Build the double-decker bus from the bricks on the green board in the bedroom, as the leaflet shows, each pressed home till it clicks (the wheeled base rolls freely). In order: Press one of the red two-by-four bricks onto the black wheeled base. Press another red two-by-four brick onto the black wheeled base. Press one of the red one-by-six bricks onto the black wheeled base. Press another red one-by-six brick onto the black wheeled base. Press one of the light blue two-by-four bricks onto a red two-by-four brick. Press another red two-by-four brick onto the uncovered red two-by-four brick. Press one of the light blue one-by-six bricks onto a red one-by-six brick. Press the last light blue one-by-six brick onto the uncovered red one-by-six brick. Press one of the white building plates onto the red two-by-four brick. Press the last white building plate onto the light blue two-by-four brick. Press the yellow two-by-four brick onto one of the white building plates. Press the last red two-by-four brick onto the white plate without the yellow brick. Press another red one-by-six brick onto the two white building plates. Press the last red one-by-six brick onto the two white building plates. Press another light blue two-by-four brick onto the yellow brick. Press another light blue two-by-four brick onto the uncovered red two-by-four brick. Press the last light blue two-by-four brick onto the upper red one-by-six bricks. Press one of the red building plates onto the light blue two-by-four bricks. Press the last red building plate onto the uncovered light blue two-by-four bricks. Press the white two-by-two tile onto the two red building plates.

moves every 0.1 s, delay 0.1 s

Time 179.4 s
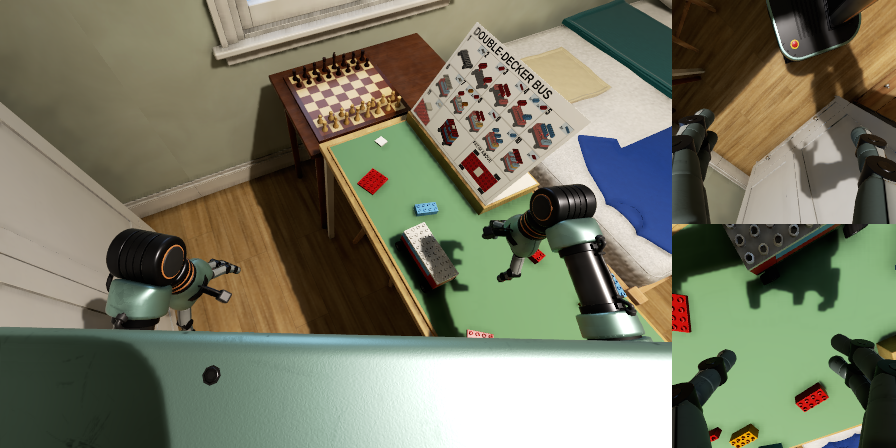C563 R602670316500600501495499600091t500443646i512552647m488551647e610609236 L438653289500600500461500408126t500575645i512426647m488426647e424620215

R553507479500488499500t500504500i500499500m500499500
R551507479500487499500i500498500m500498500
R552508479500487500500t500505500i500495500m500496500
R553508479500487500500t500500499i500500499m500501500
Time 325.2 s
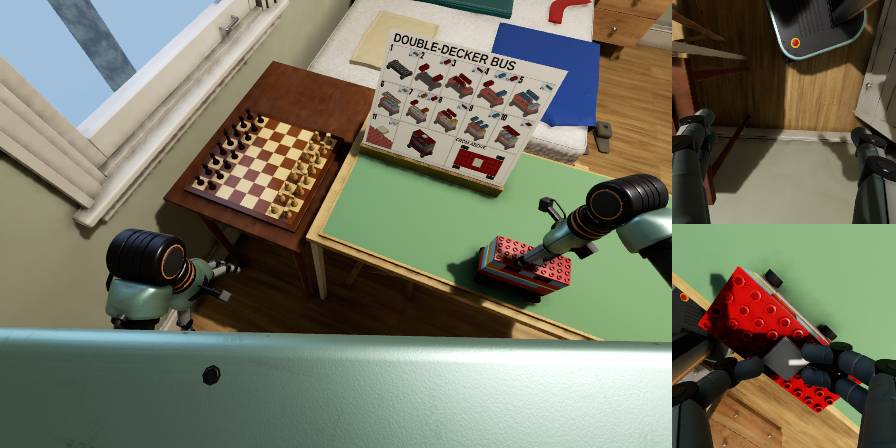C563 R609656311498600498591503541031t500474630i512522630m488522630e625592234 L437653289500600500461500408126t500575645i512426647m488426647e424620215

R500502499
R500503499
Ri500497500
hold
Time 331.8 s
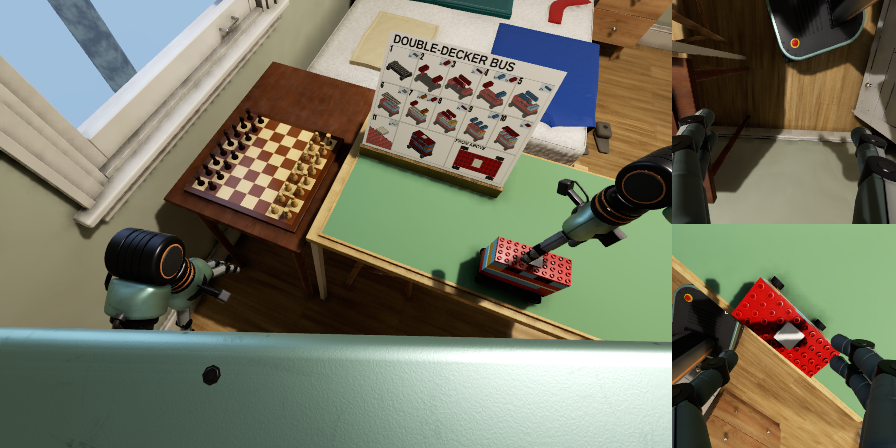C563 R609640311500600500591500541089t500446645i512553646m488553647e636570237 L437652288500600500461500408126t500575645i512426647m488426647e424620215

R499472499e504466502 L499474499e498479502
R499475499e502471501 L499476499e499479502
R499477499e501477500 L499478499e500479500
R499479499e500479500 L499479499e500479500
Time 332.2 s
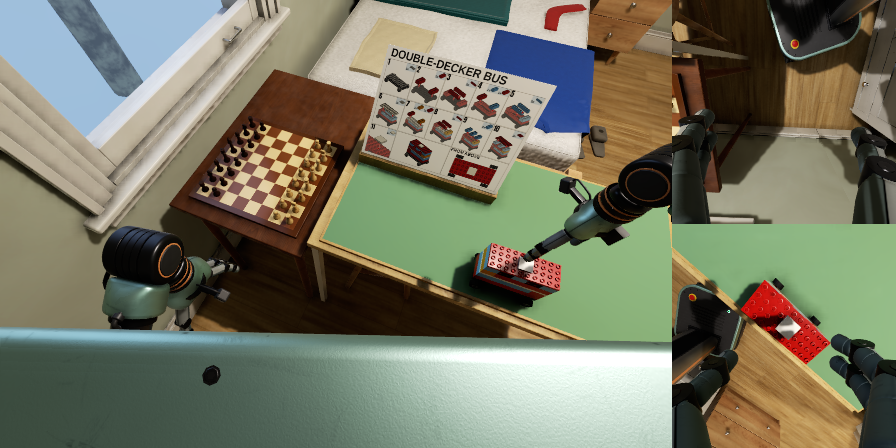C563 R609638311500600500591500541089t500446645i512553646m488553647e637568238 L437651289500600500461500408126t500575645i512426647m488426647e423621215

R499478499e500479500 L499479499e500479500
R499481499e498486498 L499482499e501479499
R499487499e496496497 L499488499e503481497
hold
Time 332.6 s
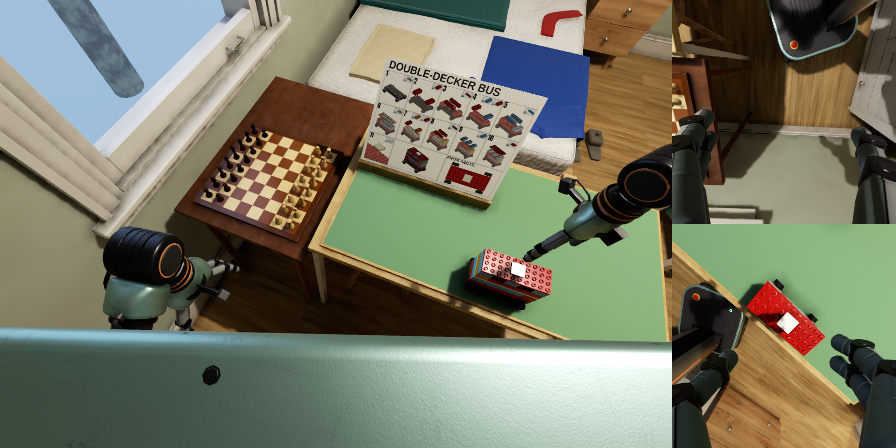C563 R609640311500600500591500541089t500446645i512553646m488553647e637569238 L437652289500600500461500408126t500575645i512426647m488426647e424620215

hold
hold
hold
hold
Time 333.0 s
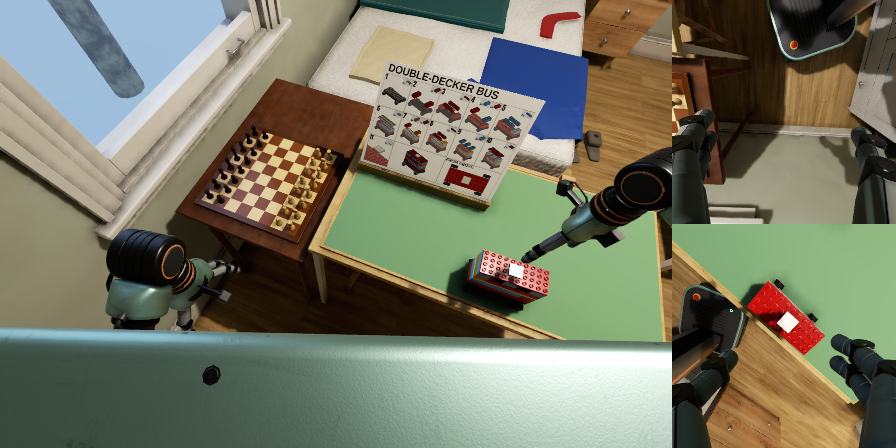C563 R609640311500600500591500541089t500446645i512553646m488553647e636571237 L437653289500600500461500408126t500575645i512426647m488426647e424620215

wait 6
R499499499
hold
hold
hold
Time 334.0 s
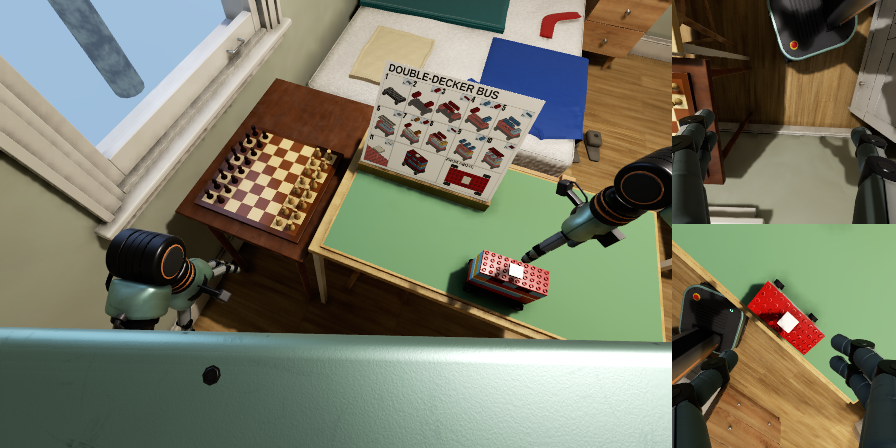C563 R609640311500600500591500541089t500446645i512553646m488553647e636571237 L437653289500600500461500408126t500575645i512426647m488426647e424620215

hold
hold
hold
hold
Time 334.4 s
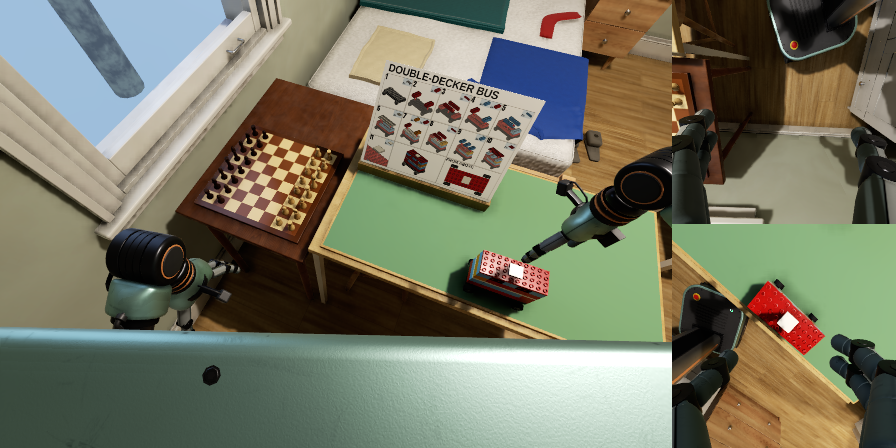C563 R609640311500600500591500541089t500446645i512553646m488553647e636571237 L437653289500600500461500408126t500575645i512426647m488426647e424620215

done
